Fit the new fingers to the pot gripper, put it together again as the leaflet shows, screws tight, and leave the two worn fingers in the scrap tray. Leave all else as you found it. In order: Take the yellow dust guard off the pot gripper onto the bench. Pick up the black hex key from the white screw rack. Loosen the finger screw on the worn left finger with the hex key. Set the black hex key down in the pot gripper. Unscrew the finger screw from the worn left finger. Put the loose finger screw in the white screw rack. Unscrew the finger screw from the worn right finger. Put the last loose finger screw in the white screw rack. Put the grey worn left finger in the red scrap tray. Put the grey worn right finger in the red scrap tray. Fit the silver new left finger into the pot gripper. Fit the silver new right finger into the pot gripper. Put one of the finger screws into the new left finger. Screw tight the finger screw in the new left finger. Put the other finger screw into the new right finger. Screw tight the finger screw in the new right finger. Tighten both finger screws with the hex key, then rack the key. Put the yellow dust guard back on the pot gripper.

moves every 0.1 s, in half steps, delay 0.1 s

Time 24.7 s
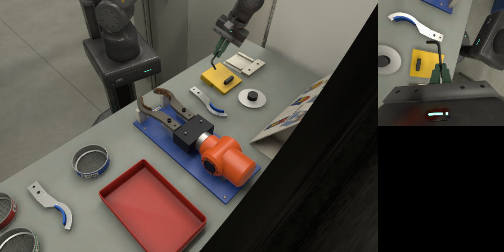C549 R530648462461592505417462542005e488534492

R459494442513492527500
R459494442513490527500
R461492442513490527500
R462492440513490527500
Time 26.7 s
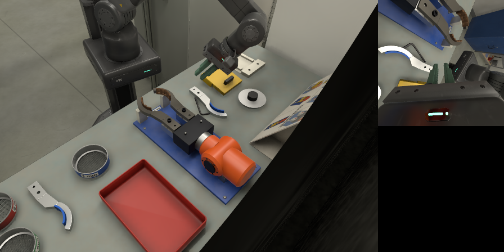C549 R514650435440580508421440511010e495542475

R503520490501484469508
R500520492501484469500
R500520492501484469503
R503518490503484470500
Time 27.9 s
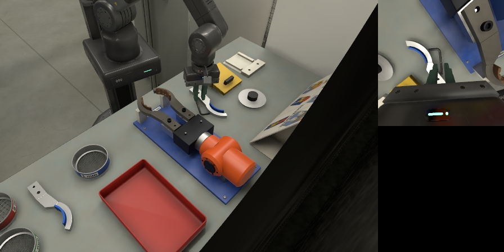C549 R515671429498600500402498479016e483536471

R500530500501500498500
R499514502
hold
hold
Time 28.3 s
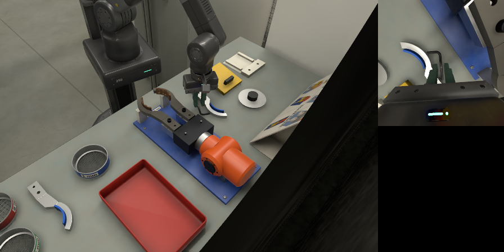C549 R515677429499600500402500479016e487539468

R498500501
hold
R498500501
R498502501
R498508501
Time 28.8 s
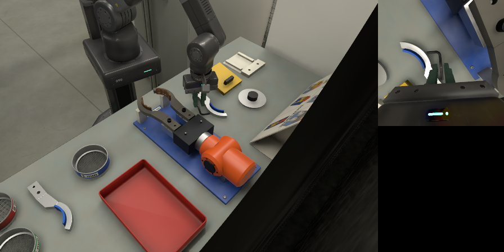C549 R515677429499600500402500479016e487539468

R498514501
R498516501
R498514501
R498510501
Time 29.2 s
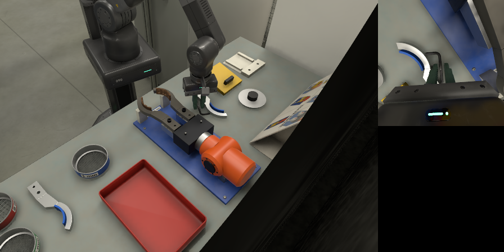C549 R515680429499600500402499479016e489541467

R498508499
R500504500
hold
hold
R500502500500500500496
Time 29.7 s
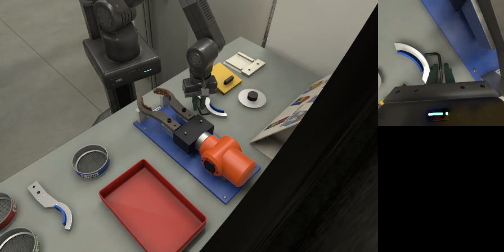C549 R515682429499600500402500479015e490542466

hold
R500502500500500500496
hold
R498504499500500500497
R498502501500500500497
hold
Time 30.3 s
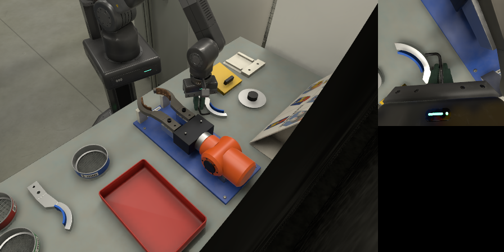C549 R515682429499600500402500478010e490542466

R498502501500500500497
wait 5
R498500499
R498496499
R498492501
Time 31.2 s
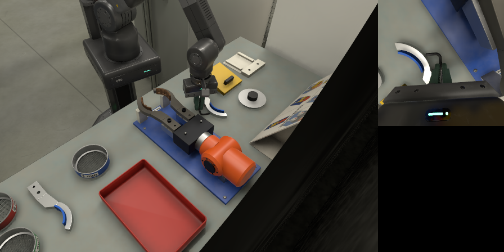C549 R515682429500600500402500478006e490542466

R498490501
R498492501
R498494499
R498494499
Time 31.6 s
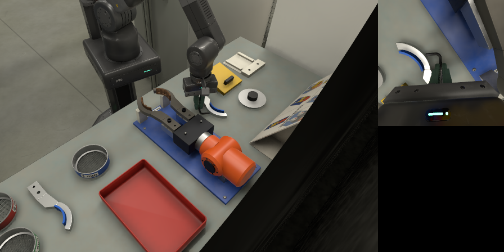C549 R515680429499600500402499478006e489541466

hold
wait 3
R499498502
R499498504
hold
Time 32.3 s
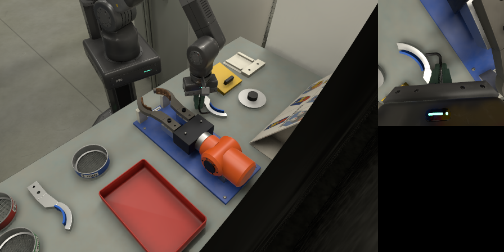C549 R515680429499600500402499479006e489541467

hold
hold
R499490502
R498478501
R498466499
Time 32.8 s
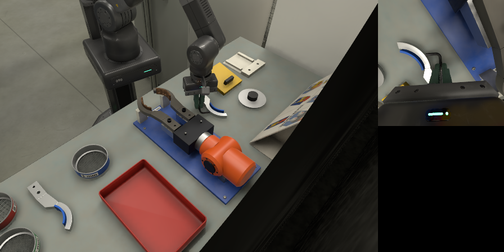C549 R515679429499600500402499479006e488540467

R498458499
R498450499
R498446501
R499448498500502500500
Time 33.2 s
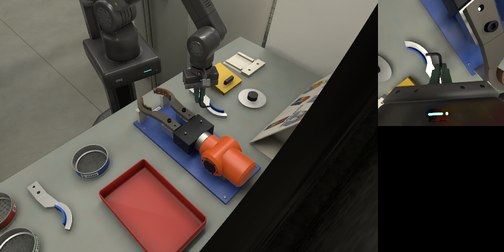C549 R515671429499600500402500478006e483536471

R497452495500506500500
R497460489500514500500
R496466484500522500500
R498472480500526500500
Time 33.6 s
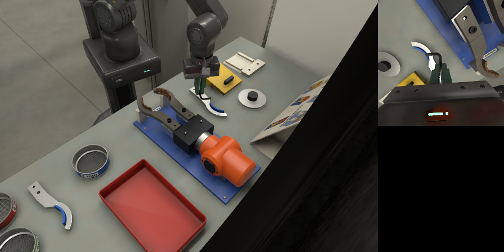C549 R515661428500600500401500484006e476532475

R498474479500526500500
R498474479500526500500
R496476478500526500500
R495482475500526500500
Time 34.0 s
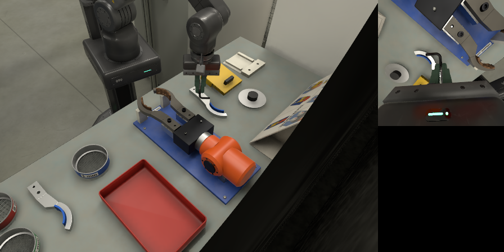C549 R514655423500600500400500503006e474531474

R498488472500526500500
R498496472500526500500
R497500470500526500500
R495502469500526500500
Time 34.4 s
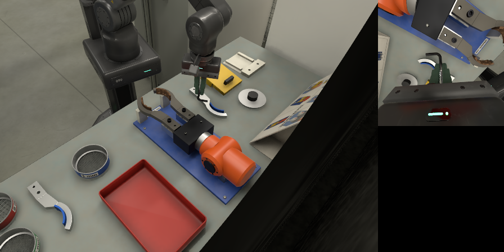C549 R514652417500600501403500523006e473531472

R495502469498526499500
R495502469498526501500
R497502470500526500500
R497502470500526500500
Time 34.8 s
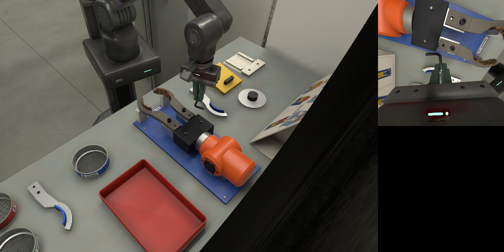C549 R513653410500600500409500541006e474533468

R497502470500526500500
R497502470500526500500
R495502469498526499500
R495502474498522499500
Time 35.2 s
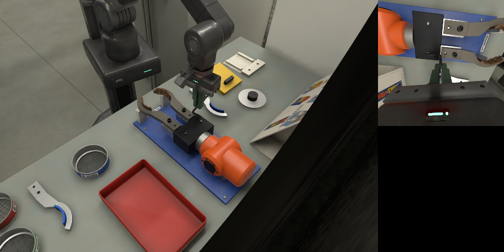C549 R513654403500600501419499558006e476535463

R498500480500518500500
R498500485500514500500
R497500491500510500500
R497498495
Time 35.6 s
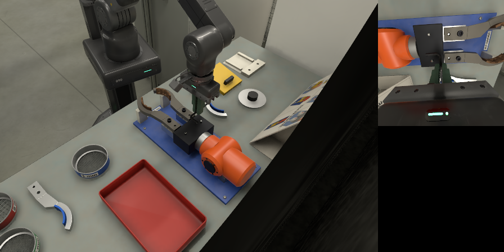C549 R512654398500600501428499569006e476537460

R498498499500502500500
hold
hold
R499502502
R501504504
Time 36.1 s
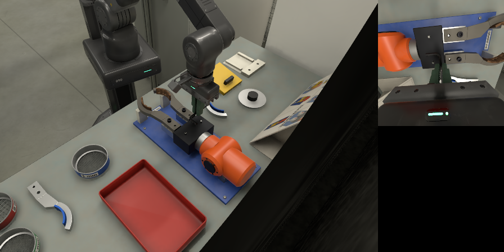C549 R512654398500600501430499571006e476537460

R501508504
R500510506
R500514506
R500514506498500499500
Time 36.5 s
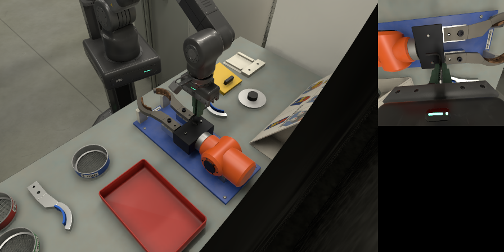C549 R512656398500600501430499571006e477538460

R499512504
R499510502
R499508502
R499506502
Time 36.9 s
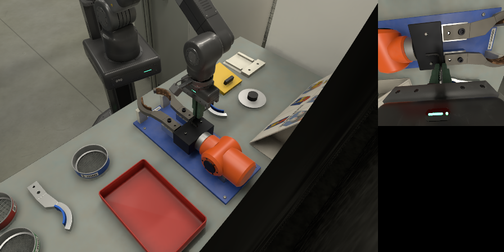C549 R512659399500600500430500571006e478539459

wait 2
R498498499
hold
R498498501500500500509
hold
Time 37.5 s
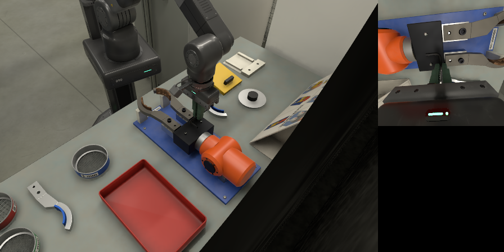C549 R513660399500600500430500571006e478539459

hold
hold
hold
hold
R503496505
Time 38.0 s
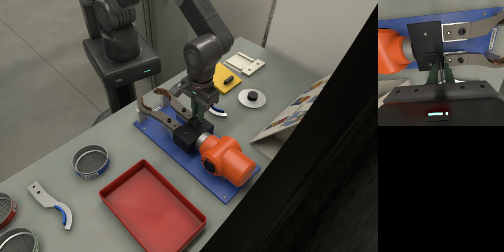C549 R512660399500600500430500571015e478539459

R508496509
R512496514
R516498517
R516498517497500497500
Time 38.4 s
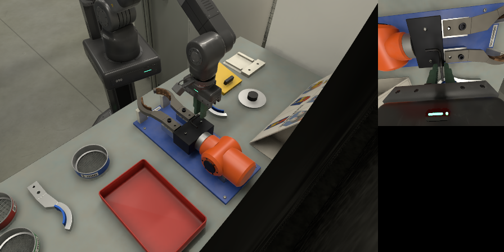C549 R515660401500600500430500571015e479539460

R514500515492500491500
R507502511486500485500
R503506505481500480500
R501504502478500477500
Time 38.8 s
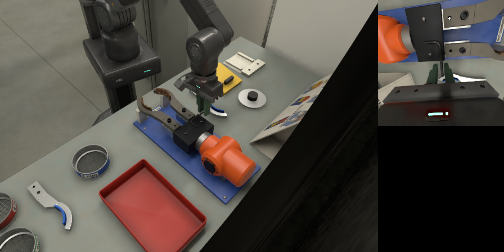C549 R517660403507599492430511571015e478537463

R500502500478500477500
R500502500478500477500
R501504498477500479500
R501504498480500482500
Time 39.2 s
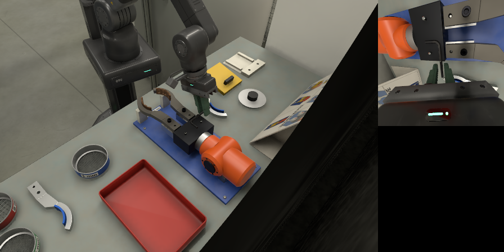C549 R518661403524594476434534567015e475534467

R501504498484500483500
R501502498487502488500
R500502500490502491500
hold
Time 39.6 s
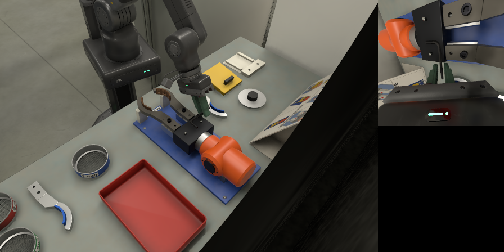C549 R518662403533588465439548563015e475533467

hold
hold
R500498500500500500495
hold
hold
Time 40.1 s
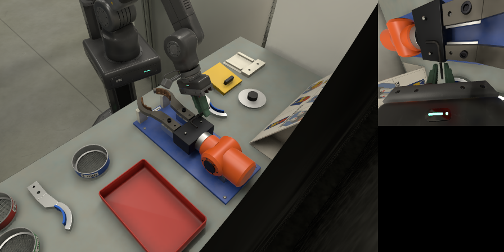C549 R519662402534587464439549562015e475534467

hold
hold
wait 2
R498498501500500500497
hold
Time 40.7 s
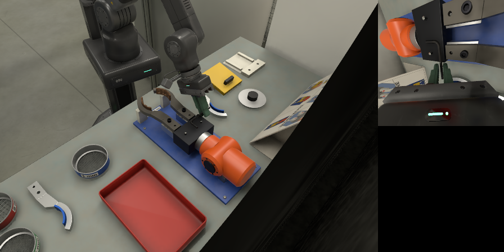C549 R519662402534587464439549562010e475534467

R498498501498500499497
hold
hold
R499500502500500500504
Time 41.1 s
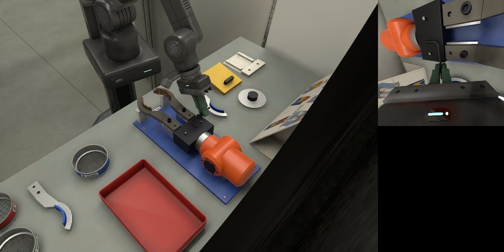C549 R518662402534587464439550562005e475534467

hold
hold
hold
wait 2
R498496499
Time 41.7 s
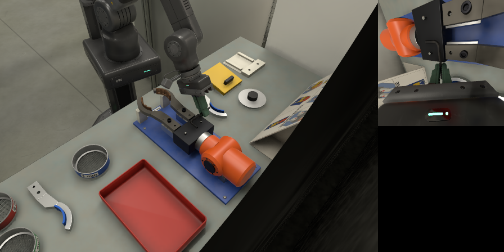C549 R519663403534587464439550562005e475534467

R498492499
R498490501
R499490502
R499488502
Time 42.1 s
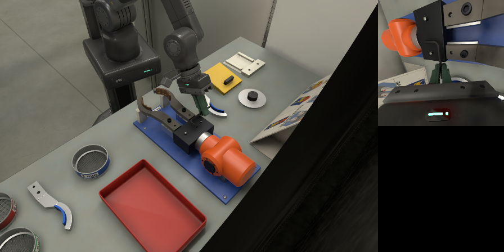C549 R518661402534587464439550562005e474533467

R498490499
R498492499
R499494502
R499496502
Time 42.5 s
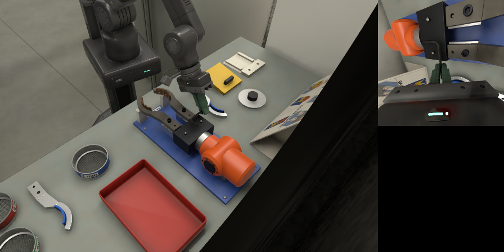C549 R518660402534587464439550562005e473532468

R498498501
hold
hold
R498490501503498503500
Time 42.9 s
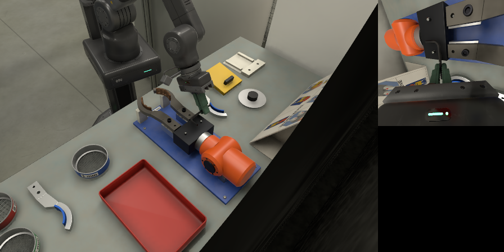C549 R518659402534587464439550562005e473532469

R497482503506496508500
R496476505508496515500
R494474507511494520500
R491478510512492522500
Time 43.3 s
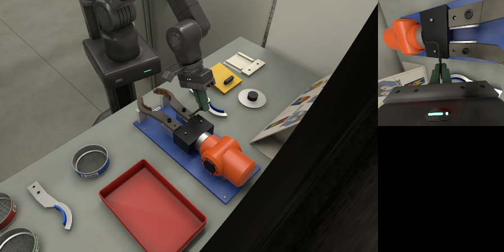C549 R518656403528591469434542563005e471531471

R490482512513492525500
R490488514513492527500
R489492516515492527500
R487494515515492525500
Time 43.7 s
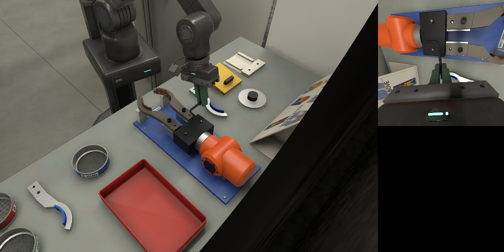C549 R516653405512597480424522561005e471531472

R487494515515492525500
R487494515515492525500
R487492515513492527500
R485492514513492527500
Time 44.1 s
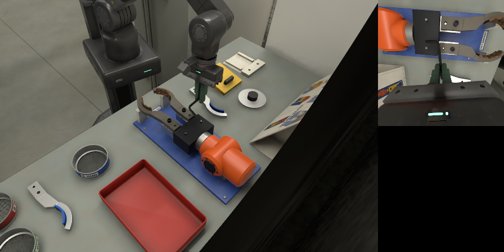C549 R514651408494599492418500558005e475532470

R487492515515492525500
R487492515515492525500
R485492514515492527500
R485492514513492527500
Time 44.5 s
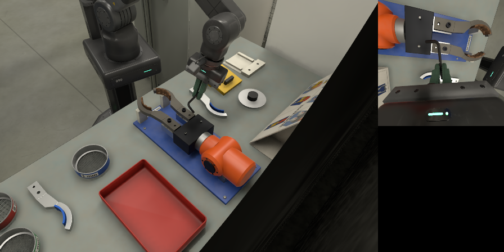C549 R511650411475597501417478552005e480535468

R487496515513492525500
R487498515515492525500
R485498514515492525500
R487498515515492527500
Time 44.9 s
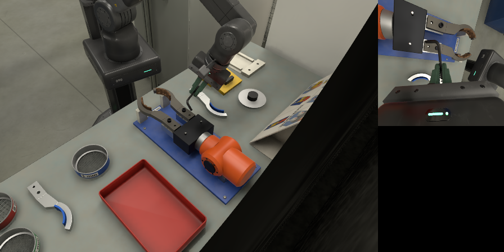C549 R509649414457590510421457543005e486540465

R487500515513492527500
R488500513513492525500
R485498514515492525500
R486498512515492525500
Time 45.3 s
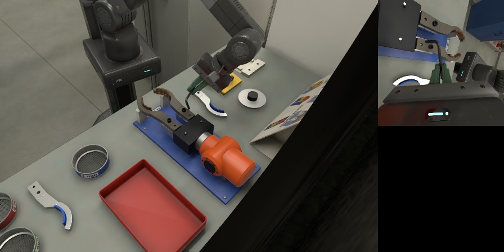C549 R506649418438577516430436531005e494547462

R488500513515492527500
R488498511513492527500
R488498513513492525500
R488498511512492522500
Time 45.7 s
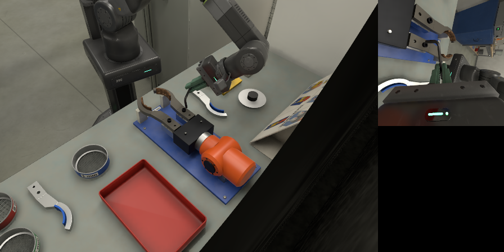C549 R504649420425563519441422521005e499552460

R491498510511494518500
R494498507509496513500
R494500505505498510500
R495500503
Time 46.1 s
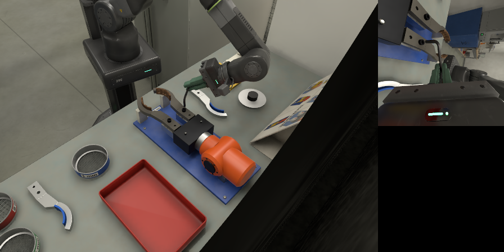C549 R503649421417552520450414513005e504556459

hold
hold
R498500501
R498502501
R498506501
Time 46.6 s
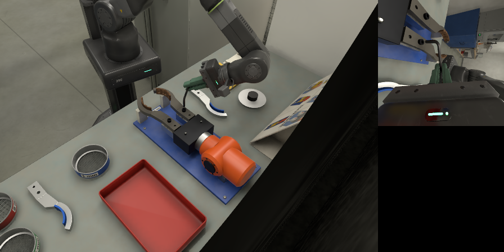C549 R502649422416550521451414512005e505557459

R498508501
R498506501499502502500
R498506501
R498506499
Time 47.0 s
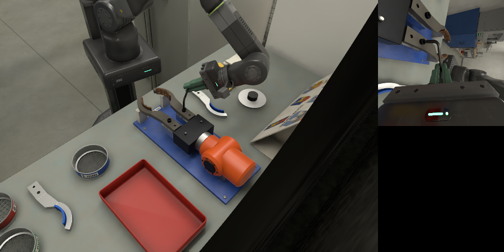C549 R502651422416550521452413512005e506559458

R498504501
hold
hold
R498498499
hold
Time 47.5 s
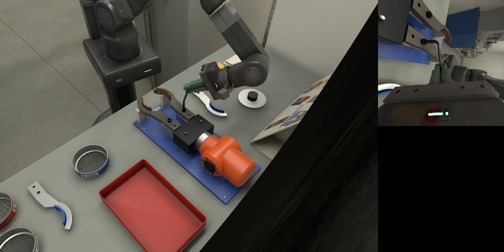C549 R502652422416550521452413513005e506559458

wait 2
R498500501
R498502501
R498502501
R498504501
R498504501
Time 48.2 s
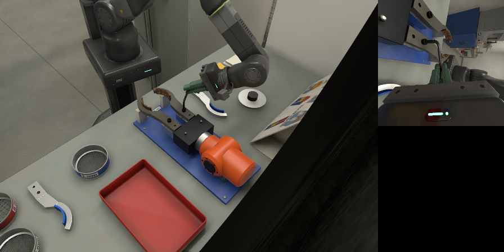C549 R502652422416550521452413513005e506559458

R498504501
hold
R498500501
R498500501
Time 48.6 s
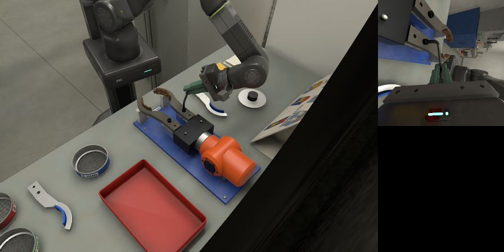C549 R502654422416550521452413513005e506560458

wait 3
R498500501502500501490
hold
R496500501500496500500
R491500502501492498500
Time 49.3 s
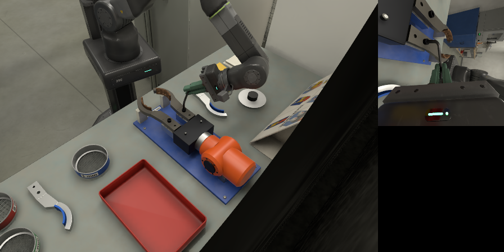C549 R502654422415549521452413512005e507560457

R491500502501488498500
R491500502501488498500
R491498502502488501500
R491498502502490501500
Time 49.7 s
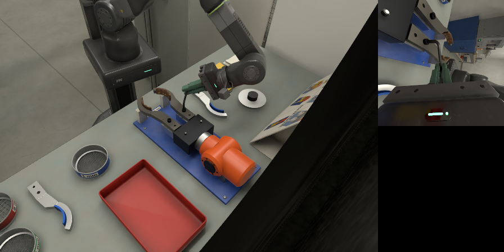C549 R501654422414550514451413508005e506559460

R492500500500488500500
R489500501501488498500
R491500502501488498500
R492498500502488501500
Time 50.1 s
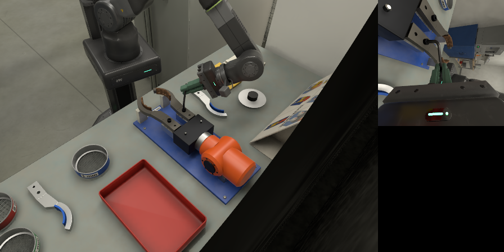C549 R500654422413550506451413504005e506557462

R492498500502490501500
R492500500500490500500
R494500500
hold
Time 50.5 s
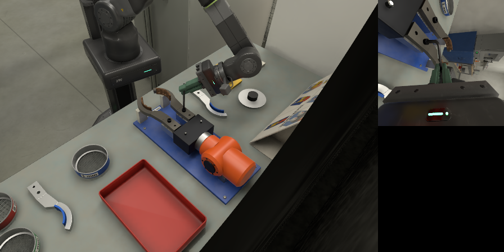C549 R498654422413549499451413500005e506555464

R498498501502500499500
hold
hold
R494500500500494500500
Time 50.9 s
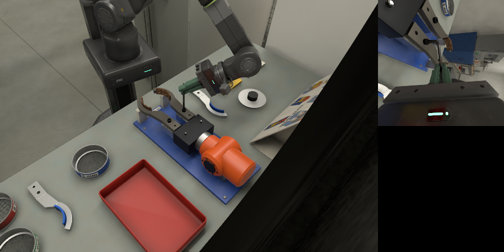C549 R498654422413550499450413499005e505555464

R490500499500486500500
R488500498500484500500
R490498499502484501500
R490498499502486501500
